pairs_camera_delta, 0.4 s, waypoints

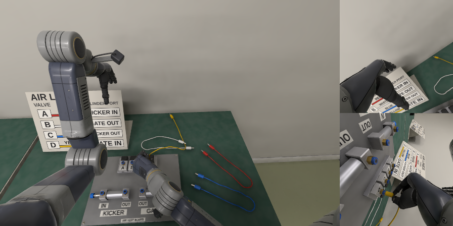R -90 192 642, 14 -20 97, -98 -14 11, 0, tips 13 37 124, 16 54 126, 6 43 72, -10 40 65, -21 40 58. L -219 -84 556, 0 68 73, 5 73 -68, 96, tips 15 12 123, 21 -106 124, 4 -106 125, -13 -107 122, -28 -104 102. Base. Camera 696, 0 -68 -74

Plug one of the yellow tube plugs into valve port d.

R: position x=+3 y=+7 z=+9 rotation rx=-1.0 ry=+0.6 rz=+0.0 grip=+1 thumb thumb_x=+2 thumb_y=+0 thumb_z=+0 index index_x=+0 index_y=-2 index_z=-1 middle middle_x=+0 middle_y=+0 middle_z=+0 ring ring_x=+0 ring_y=+0 ring_z=+0 little little_x=+0 little_y=+0 little_z=+0 | L: position x=+0 y=+0 z=+1 rotation rx=+0.0 ry=+0.0 rz=+0.0 | base forward=+0 left=+0 turn_left=+0.0
